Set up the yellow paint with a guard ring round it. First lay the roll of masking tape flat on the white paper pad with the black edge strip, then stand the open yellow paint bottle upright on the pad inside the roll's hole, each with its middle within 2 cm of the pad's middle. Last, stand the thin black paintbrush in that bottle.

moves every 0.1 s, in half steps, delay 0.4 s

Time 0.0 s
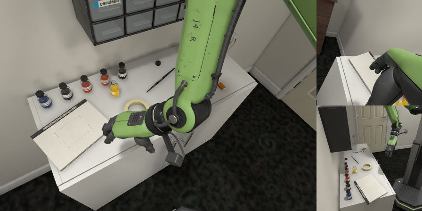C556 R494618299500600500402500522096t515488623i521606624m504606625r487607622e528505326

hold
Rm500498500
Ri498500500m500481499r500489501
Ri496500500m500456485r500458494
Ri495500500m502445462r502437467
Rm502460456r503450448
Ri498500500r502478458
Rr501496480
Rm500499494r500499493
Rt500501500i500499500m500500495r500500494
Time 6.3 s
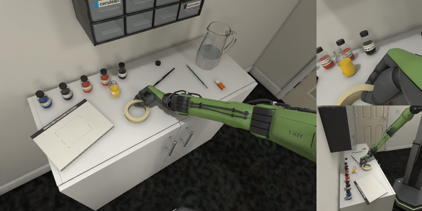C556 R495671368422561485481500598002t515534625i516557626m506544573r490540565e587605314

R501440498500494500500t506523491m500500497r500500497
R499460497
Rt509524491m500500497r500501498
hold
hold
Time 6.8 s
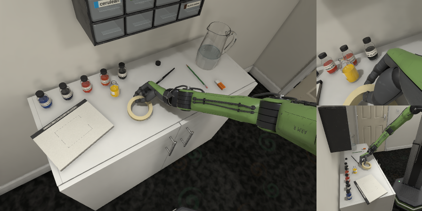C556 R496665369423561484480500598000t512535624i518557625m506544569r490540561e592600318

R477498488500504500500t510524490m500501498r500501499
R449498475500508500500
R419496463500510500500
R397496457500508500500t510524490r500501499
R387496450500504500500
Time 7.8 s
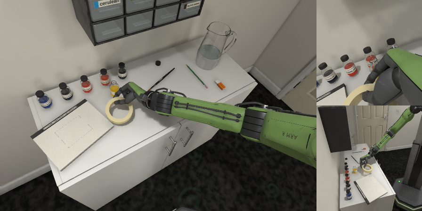C556 R473657359422561488484500599001t513535624i518557626m506545563r490543556e579608311

R427520466500492500500t509524490
R461540483
R487546494498498499500
R498538499
R503528499500500500500
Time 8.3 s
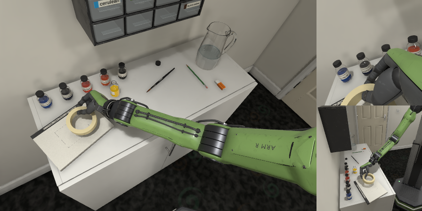C556 R441657345423562483479500598001t514535624i518557626m506545563r490543556e549612299

R501516498
R501508498500500500500
R500502500
hold
hold
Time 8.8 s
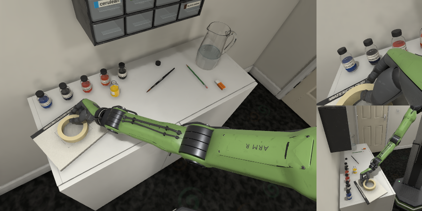C556 R436667343423561481476500597001t517535624i518557626m506545563r490543556e538608296

Rt504518493i501481492
Rt502506498i500494498
Rt500499500i501501500
Rt500499500i501502500
Rt500498500i501503500
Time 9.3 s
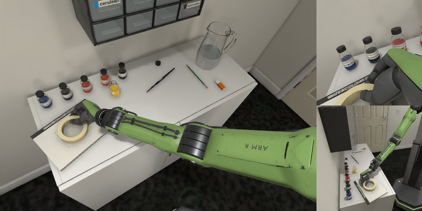C556 R436668343423561481476500597001t517535624i518557626m506545563r490543556e537608296

Rt500497500i500504500
Rt499488500i499513500m500499505r500498504
Rt499482500i499519500m500498507r500497506
Rt499476500i499524500m500498507r500497507
Rt499484500i499517500m500500506r500499506
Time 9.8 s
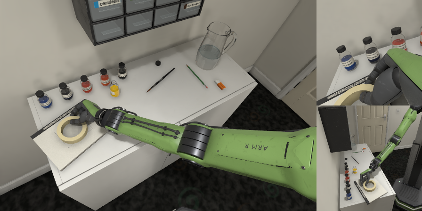C556 R436668343423561481476500597006t517531624i518560626m506545563r490543556e537608296

Ri499509499m500501504
Rm500501503
hold
Rr500500501
R500496500
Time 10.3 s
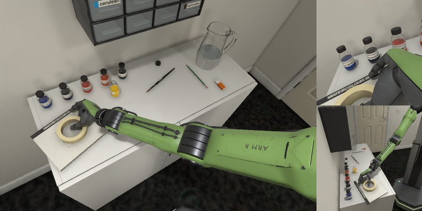C556 R436668343423561481476500597044t516507625i516587626m506543572r490540564e537608296

R500482500
R503466502
R516446512499504502500
R532432527498508503500
R556434547500512504500
R573446560500512507500
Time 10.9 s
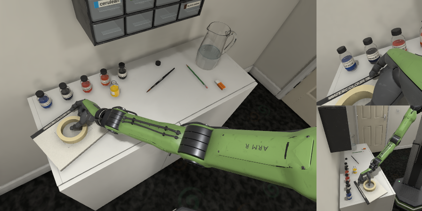C556 R436667343423562481476500597046t515505625i516588625m506544574r490540566e538609296

R582458568500512507500
R586470573498512506500
R587488576498510506500
R585506575500506507500
R580524569500504504500
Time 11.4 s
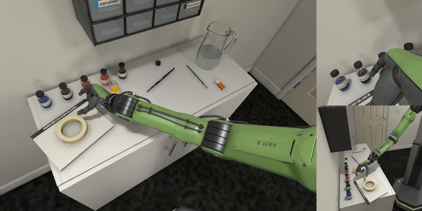C556 R448651352420559487484500599046t515505625i516588625m506544574r490540566e556611304

R567532559500502504500
R548530544
R531522529500502500500
R514510516500502500500
R504502505
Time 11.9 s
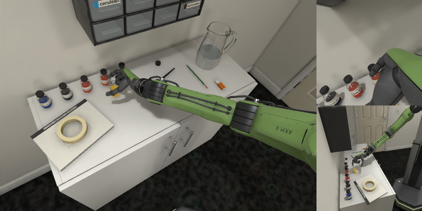C556 R469648371417555493492500600046t515505625i516588625m506544574r490540566e575605316

hold
hold
R488518500
R477534500500502500500
R475536498
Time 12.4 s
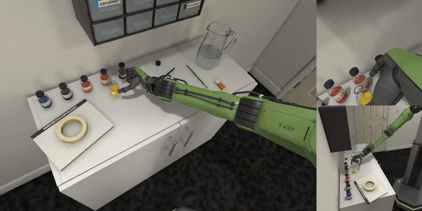C556 R479654379415553494493500600046t515505625i516588625m506544574r490540566e576603318

R477530500500502500500
R484524499
R488518500
hold
R498502499
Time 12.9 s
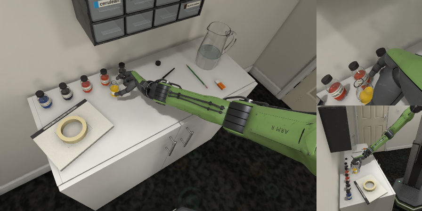C556 R475660379415553495494500600046t515505625i516588625m506544574r490540566e569605315

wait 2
Rt500503500i500495500
Rt500504500i500494500
Ri500494500
Rt500504500i500495500
Ri500495500
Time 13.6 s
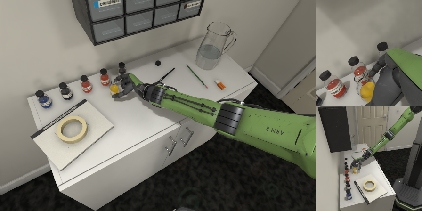C556 R472664379415553495495500600046t515505625i516588625m506544574r490540566e563606313

Rt500503500i500495500
Rt500504500i500495500
Ri500495500
Rt500504500i500496500
Rt500504500i500496500
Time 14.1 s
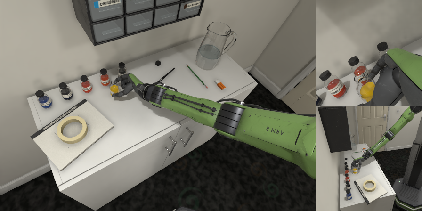C556 R472664379415553495495500600036t515511625i516580625m506544574r490540566e563606313

Rt500505500i500496500
Rt500505500i500496500
Rt500505500i500496500
Rt500505500i500496500
Rt500502500i500498500
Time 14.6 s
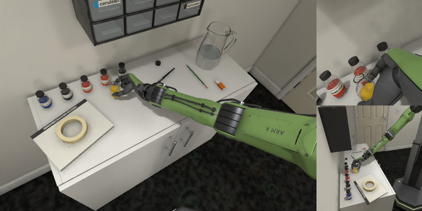C556 R472664379415553495495500600028t515516625i516573625m506544574r490540566e563606313

Rt500506499i500494499m500500498r500501498
Rt500510497i501489497m500500497r500500497
Rt500511497m500500497r500500497
R500498500t501513498i502487497m500500497r500500497
R500482500m500500497r500500497
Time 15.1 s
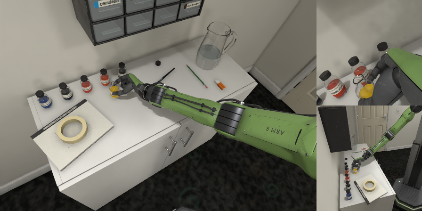C556 R472664379415553495495500600022t515520625i515570626m506544574r490540566e563606313

R500466500m500500497r500500497
R502454501500502500500m500500497r500500497
R500452500
R499468497i501488497m500500497r500501497
hold
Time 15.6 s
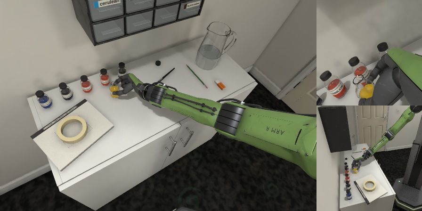C556 R472663379415553495495500600021t515521624i516569625m507544570r490540562e564606314

Rm500500497
Rm500501498r500501499
R498498496
R485496479500496500500
R469494455500494500500
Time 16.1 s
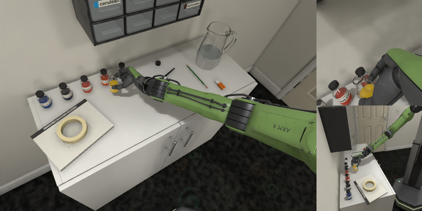C556 R472654379415553496495500600020t515521625i516569625m507544566r490541558e570604316

R449492428500490500500r500501499
R434488409500488500500
R427488398500486500500
R428488393500486500500
R427486390500484500500
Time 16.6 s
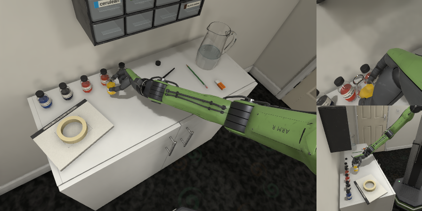C556 R469653374416553494493500600021t515521625i515569625m507545563r490542556e570606315

R427488395500484500500
R439504410500486500500
R454520431500488500500
R475540461
R493552484500496500500
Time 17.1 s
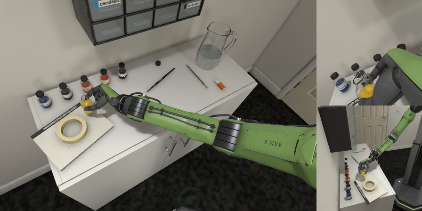C556 R452650350417553485482500598021t515521625i515569625m507545563r490543555e561613303

R502544497
R503530499
R500514500
hold
hold
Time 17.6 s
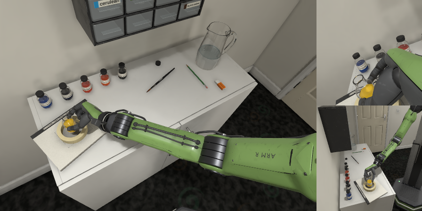C556 R439657332419554477472500596021t515521625i515569625m507545563r490543555e552615293

hold
Rt501511498i501491498
Rt500502500i500502501m500500501r500500501
Rt499487502i499516502m500499505r500499503
Rt499472500i500531500m500500507r500497506
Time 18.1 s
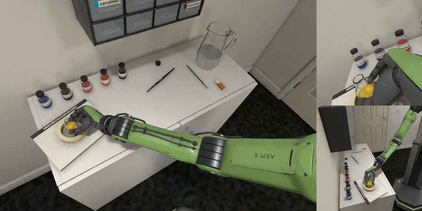C556 R440661332419553476472500596021t516521625i515569625m507545563r490543555e550615293

Rt499471498i500531497m500501507r500497507
Rt500480496m500500506r500498507
Ri500507498m500499504r500500505
Rt500496499
hold
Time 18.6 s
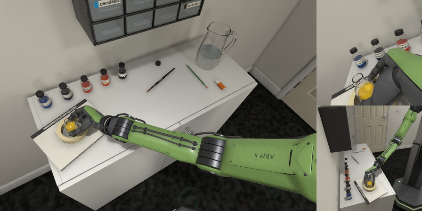C556 R440661332419554476472500596032t515514626i515579627m507544566r490542557e550615293

hold
R503476502t500508501i500497501
R510454506501502498500t500512501i500488501
R528448520507502493500t500513501i500488501
R547458534514500485500t500511497i500488497
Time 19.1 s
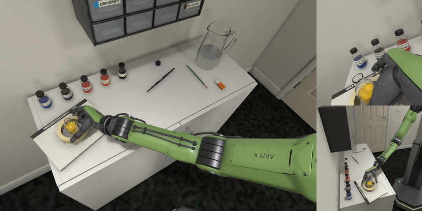C556 R440661332419553476472500596072t515488623i515605624m507544574r490540566e550615293

R561486550525498475500t500511490i500489488
R569514563529496469500t501513483i501487483
R573522567531494465500i501490486
R575520568532492464500t501511491i501490493
R575518568532492464500t501511497i501490499
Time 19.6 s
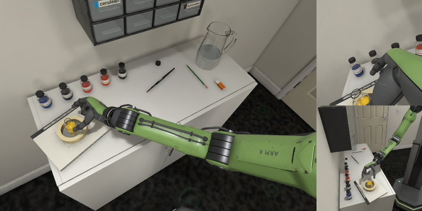C556 R445651337422559480473496596050t515503624i515591625m507544574r490540566e558615297

R572516569530492464500t501510499i501495500
R570516570529492461500t501507500i501495500
R570516570529492461500t499497500i500499499
R568514571527492460500t499496499i500496498m500500498r500500498
R567514573526492459500t500500499i500498500m500500501r500500501
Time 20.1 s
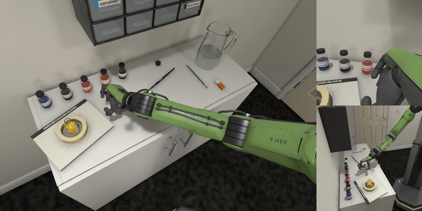C556 R466657355446584498463479591022t517521607i517572608m507544574r490540566e570610308

R568516571524490461500t501503500r500500501
R572514574524490458500t501504500r500500501
R575514573522490457500t500501500i500499500
R576512571519490458500t500502499i501496499m500500497r500500498
R578510571518492457500t500499500i500499500m499500500r500500499
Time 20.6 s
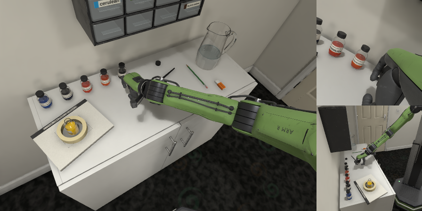C556 R485661373476596517449473581017t516523606i517567607m507544573r490540565e575604316

R580508572516492456500t500503499i500498499m500500499r500500499
R579506566514490459500t500501501i499502501m500500501r500500501
R574504556512492463500m500500501
R559502542506494471500
R540498527506496480500
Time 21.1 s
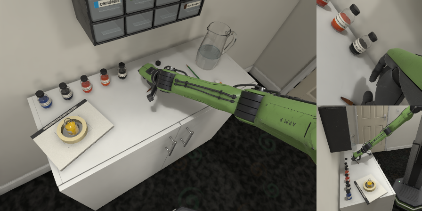C556 R509666395514592537431483570011t517527606i518564607m506543573r490540565e576599322

R520496513502498489500
hold
hold
hold
R500518500499500502500
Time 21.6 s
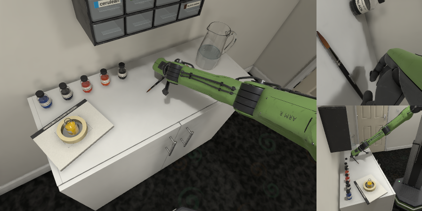C556 R527667409538580547423499564011t517528607i517566608m506543574r490540566e575596325

R499534502495500504500
R497534501495500504500
R499524502
R500518500499500502500
R499512497499500502500
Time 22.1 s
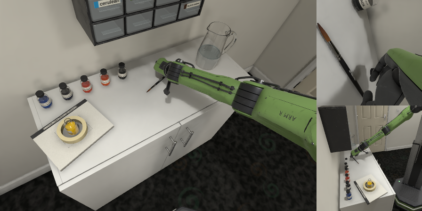C556 R528669410538580546423500564011t517528607i517566608m506543574r490540566e574596325

R498506499499500502500
hold
R500500500
hold
Rt500504500i500496500
